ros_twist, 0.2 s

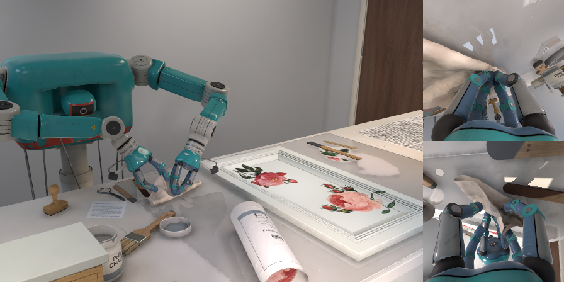R 511 92 45, 34 51 -79, -65 73 19, 51, tips 0 -32 123, 31 0 123, 0 32 123, -31 0 123. L 537 139 18, 20 -59 -78, 93 36 -4, 0, tips 0 7 124, 6 0 124, 0 -7 125, -6 0 127. Camera 1605 -476 566, -78 54 -30, 57 82 1

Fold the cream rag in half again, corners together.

right_twist: {linear: {x: -0.014, y: -0.002, z: 0.008}, angular: {x: 0.00, y: 0.00, z: 0.00}}
right_gripper: {position: 0.051}
right_thumb: {thumb_x: 0.000, thumb_y: 0.000, thumb_z: 0.000}
right_index: {index_x: 0.000, index_y: 0.000, index_z: 0.000}
right_middle: {middle_x: 0.000, middle_y: 0.000, middle_z: 0.000}
right_ring: {ring_x: 0.000, ring_y: 0.000, ring_z: 0.000}
left_twist: {linear: {x: 0.000, y: 0.000, z: 0.000}, angular: {x: 0.00, y: 0.00, z: 0.00}}
left_gripper: {position: 0.000}
left_thumb: {thumb_x: 0.000, thumb_y: 0.000, thumb_z: 0.000}
left_index: {index_x: 0.000, index_y: 0.000, index_z: 0.000}
left_middle: {middle_x: 0.000, middle_y: 0.000, middle_z: 0.000}
left_ring: {ring_x: 0.000, ring_y: 0.000, ring_z: 0.000}
